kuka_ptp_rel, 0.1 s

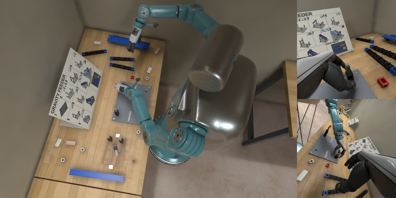R joints 55 53 -56 83 100 -68 -61, 482 -277 220, 0 0 -100, 22 98 0, 60, tips 15 9 125, 21 84 126, 4 84 125. L joints 26 0 -53 67 -13 -42 88, 486 -67 42, 12 -49 -86, -97 -23 0, 24, tips 15 -19 124, 15 -74 126, 6 -43 73. Torso joints 404. Base. Camera 170 419 1282, 9 -35 -93, -93 -37 5

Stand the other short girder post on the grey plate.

R: GRIP(59.7)
L: PTP_REL {A1 -0.08, A2 0.17, A3 0.01, A4 0.78, A5 0.19, A6 -0.58, A7 -0.23}
L: GRIP(24.7)
L: SET_middle({middle_x 0.0, middle_y -0.1, middle_z 1.0})
